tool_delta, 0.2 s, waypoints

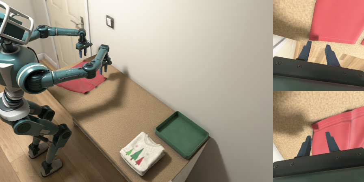R -182 1025 1323, -6 100 -6, -62 -8 -78, 40. L -388 1027 1543, -5 100 -8, -62 -9 -78, 40. Base. Camera 1097, 6 67 74, 100 -9 0

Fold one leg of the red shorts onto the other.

R504497506498500501500 L510489506499500502500 B500500500
